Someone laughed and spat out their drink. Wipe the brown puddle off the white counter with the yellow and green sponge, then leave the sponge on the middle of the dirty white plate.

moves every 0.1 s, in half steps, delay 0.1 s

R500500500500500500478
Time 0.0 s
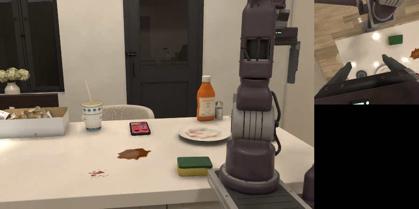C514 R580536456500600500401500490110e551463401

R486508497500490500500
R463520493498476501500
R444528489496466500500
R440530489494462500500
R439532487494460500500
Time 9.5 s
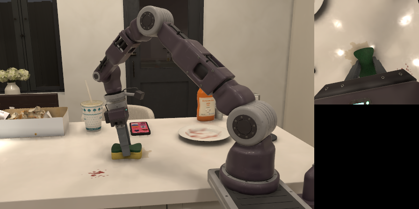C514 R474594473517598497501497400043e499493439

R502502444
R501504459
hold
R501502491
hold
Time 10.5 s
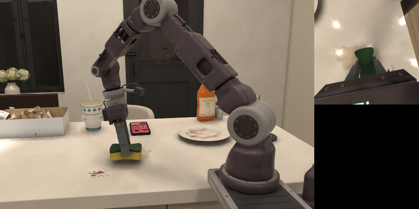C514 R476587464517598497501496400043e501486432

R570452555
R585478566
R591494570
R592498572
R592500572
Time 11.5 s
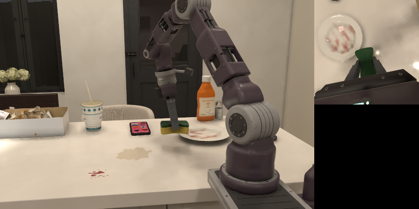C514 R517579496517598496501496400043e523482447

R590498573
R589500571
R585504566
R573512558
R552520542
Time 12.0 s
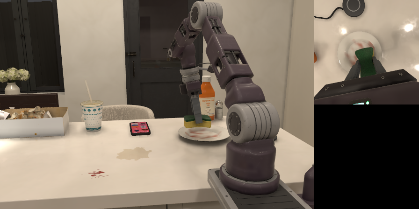C514 R539580513517598496501495400043e533488458

R529526525
R511518513
R504508505
hold
hold
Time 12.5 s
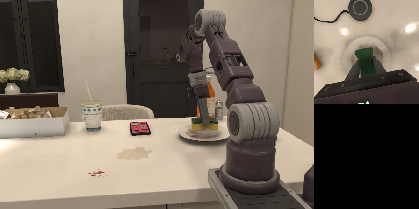C514 R545584518517598496501496400043e537493463

hold
R498520501
R499538503
R501544502
R501534502
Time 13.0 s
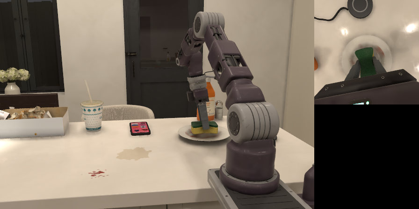C514 R545588518518598496501496400043e536494464

R501520502
hold
hold
R500502500500500500533
hold
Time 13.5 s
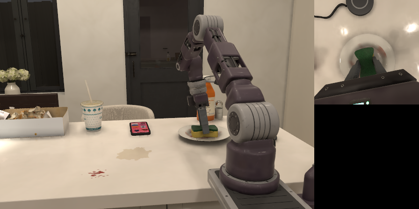C514 R545592518518598496501496400043e536496466

hold
hold
hold
hold
R498494501
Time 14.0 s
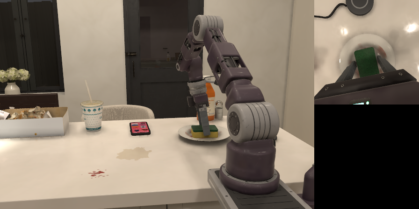C514 R545592518518598496501496400076e536496466

R494468502
R488436502
R484406502
R482394503
R482398503500500500500
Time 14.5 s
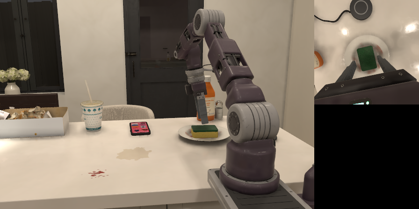C514 R542578519518598497501496400076e536493463

R485414501
R490448502
hold
R500498500
hold
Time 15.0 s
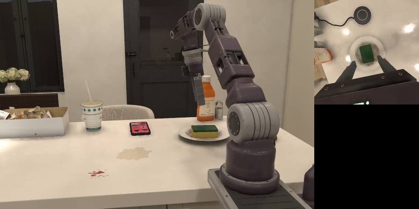C514 R540564519517598497501497400076e536489460

hold
hold
hold
hold
hold
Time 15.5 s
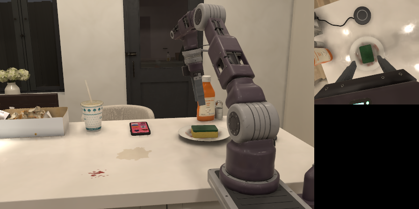C514 R540564519518598497501496400076e536490460

hold
hold
hold
hold
hold
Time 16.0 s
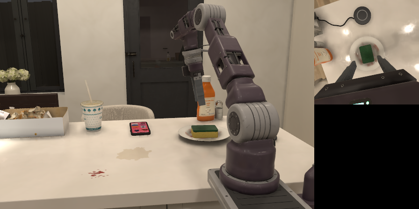C514 R540564519518598497501496400076e536490460

hold
hold
hold
hold
hold
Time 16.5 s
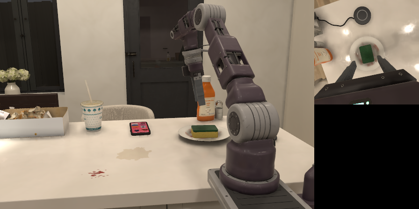C514 R540564519518598497501496400076e536490460

done
